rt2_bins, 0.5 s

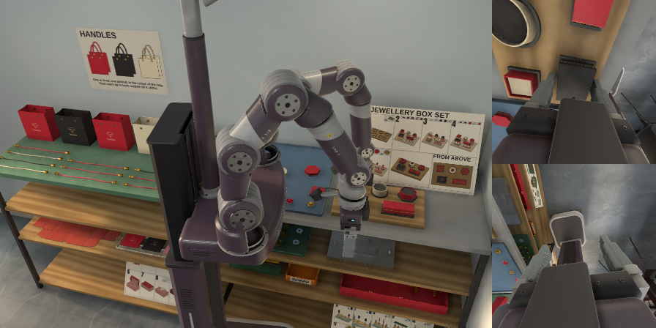R 330 -118 251, 0 0 -100, 0 -100 0, 94. L 391 299 50, 0 0 -100, -15 -99 0, 68. Base. Camera 246 -1033 1122, -15 81 -57, 99 15 -6

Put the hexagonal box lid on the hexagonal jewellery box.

0 128 128 128 128 128 128 0 127 129 137 128 128 128 71 128 128 128
